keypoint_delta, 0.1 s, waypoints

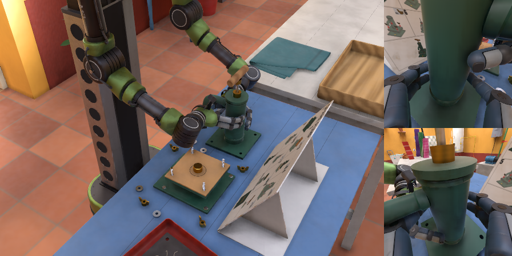R 130 851 1084, 86 26 45, 47 -1 -88, 70, tips 0 -45 146, 12 42 147, -12 42 147. L 137 911 1095, 1 26 -97, -100 0 -1, 68, tips 0 43 145, 12 -42 147, -12 -42 147. Base. Camera 1737, -1 64 76, 100 1 0

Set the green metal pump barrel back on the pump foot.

R500498500503501495498502505t500506500i500501500m500501500 L500499499515501500485501500t500500500i500501500m500503500 B500500500
